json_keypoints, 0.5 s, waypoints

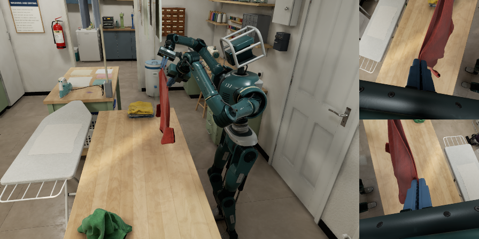R 485 -150 1380, 39 55 -74, 91 -12 39, 2. L 485 159 1378, 39 -54 -74, -91 -13 -38, 2. Base. Camera 662 1352 1790, -17 -87 -46, -98 18 2
{"right": {"points": [438.2, -215.4, 1469.3, 474.4, -148.4, 1375.9, 494.9, -151.1, 1384.5]}, "left": {"points": [437.9, 224.5, 1467.1, 474.7, 157.8, 1373.7, 494.5, 160.6, 1382.1]}, "base": [0.0, 0.0, 0.000]}

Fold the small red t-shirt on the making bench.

{"right": {"points": [438.2, -215.4, 1469.4, 475.4, -148.6, 1376.4, 493.7, -151.0, 1384.2]}, "left": {"points": [437.9, 224.6, 1467.2, 475.4, 158.0, 1374.1, 493.7, 160.6, 1381.8]}, "base": [0.0, -0.2, 0.000]}
